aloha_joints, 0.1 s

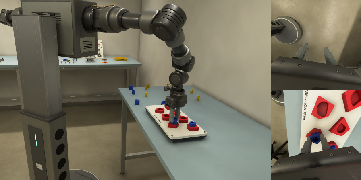R joints 83 113 -127 107 -48 -10 15, 115 -641 925, -1 0 -100, 91 -41 -1, 29. L joints 91 78 -112 122 -73 -10 75, 344 480 1005, 0 0 -100, 84 54 0, 56. Torso joints 888. Base. Camera -783 -839 1357, 86 40 -31, 43 -90 4
[1.594, 1.358, -1.947, 2.123, -1.268, -0.179, 1.305, 0.51, 1.457, 1.964, -2.213, 1.876, -0.846, -0.166, 0.257, 0.26, 0.888, 0.000, 0.000, 0.000]

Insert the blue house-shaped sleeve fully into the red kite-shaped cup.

[1.594, 1.358, -1.948, 2.122, -1.268, -0.179, 1.306, 0.51, 1.464, 1.952, -2.244, 1.864, -0.820, -0.168, 0.256, 0.23, 0.888, 0.000, 0.000, 0.000]
